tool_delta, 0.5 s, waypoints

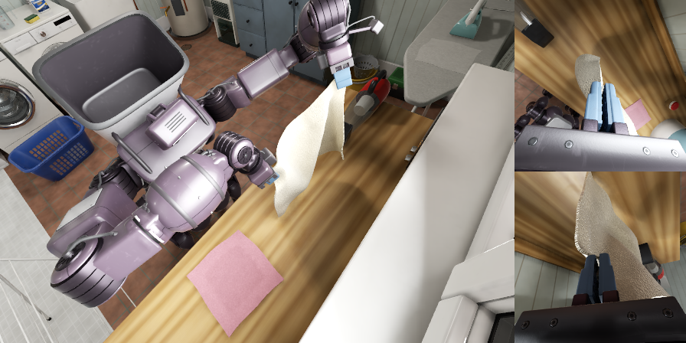R -24 574 373, 42 90 15, -43 5 90, 3. L 182 437 569, 32 92 -25, -2 -25 -97, 3. Camera 820, -9 82 56, 99 11 0

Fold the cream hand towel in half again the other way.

R513496463493521482501 L483475520518491461501
